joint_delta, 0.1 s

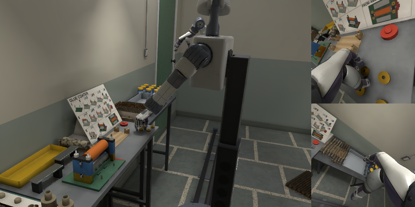R joints 2 69 52 131 86 -112 26, 340 -423 515, 0 0 -100, 100 0 0, 96, tips 15 -12 123, 21 106 124, 4 106 125, -13 107 122, -28 104 102. L joints 37 0 -81 70 6 -99 121, 469 -16 16, 0 0 -100, -64 -77 0, 27, tips 15 -18 124, 15 -76 125, 6 -43 75, -10 -40 66, -22 -39 60. Torso joints 904. Base. Camera -241 1412 701, 37 -88 -30, -91 -40 4

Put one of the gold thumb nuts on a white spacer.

L500500500500500500500484t500488500i499511500m500500500r500500499l500500500 B500500500
